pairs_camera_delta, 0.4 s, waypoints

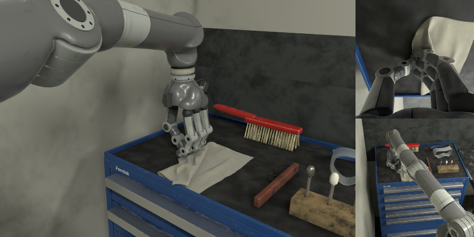R 19 70 835, 4 94 33, 76 18 -63, 0, tips 0 -10 174, 30 7 177, 0 12 178, -30 7 176. Camera 1321, 1 -95 -32

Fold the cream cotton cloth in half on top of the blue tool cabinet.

position x=+2 y=-6 z=-3 rotation rx=+0.8 ry=-2.1 rz=+0.9 thumb thumb_x=+0 thumb_y=+5 thumb_z=-1 index index_x=+0 index_y=+0 index_z=+0 middle middle_x=+0 middle_y=-5 middle_z=-2 ring ring_x=+0 ring_y=-1 ring_z=+0
